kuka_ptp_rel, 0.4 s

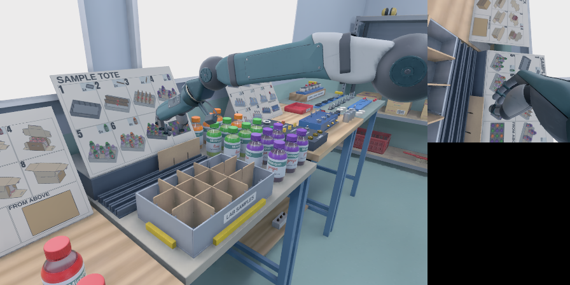R joints 79 61 42 28 -49, 202 -811 158, -38 -43 -82, 75 -66 0, 12, tips 15 33 124, 21 60 126, 4 60 125. Torso joints 610. Base. Camera 610 -210 412, -64 -67 -37, -73 68 3

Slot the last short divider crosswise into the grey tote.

GRIP(12.4)
SET_base({forward 123.9, left -10.8, turn_left -10.36})
